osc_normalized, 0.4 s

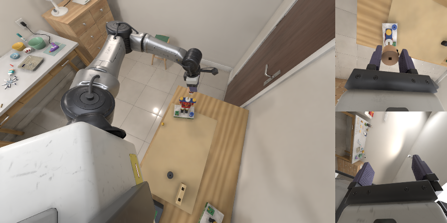R -157 -241 1080, -85 49 -20, -41 -35 84, 94. L 462 354 379, 22 -17 -96, -62 -79 0, 43. Base. Head 69 67. Camera 181 54 906, 14 36 -92, 93 -36 0

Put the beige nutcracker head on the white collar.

[0.000, 0.000, 0.000, 0.000, 0.000, 0.000, -1.00, -0.012, 0.000, -0.118, -0.067, -0.095, 0.000, 0.14, 0.000, 0.000, 0.000, 0.000, 0.000]
